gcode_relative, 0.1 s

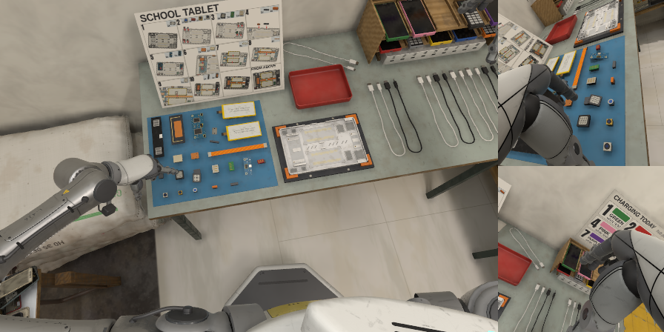R 592 -323 466, 0 0 -100, 100 0 0, 104, tips 9 -10 133, 25 112 135, 7 113 135, -11 113 131. L 451 380 95, -6 -10 -99, -59 80 -4, 74, tips 9 10 133, 16 -112 134, 7 -47 80, -11 -43 71. Base. Camera 159 132 956, 36 -1 -93, -6 -100 -1

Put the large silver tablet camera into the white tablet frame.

T2 G91 G1 X0.7 Y0.1 Z-3.8 A-0.5 B0.6 C-2.0 S69.4
T2 M100 (thumb) 1.0 -3.8 0.9
T2 M100 (index) -0.6 6.3 0.4
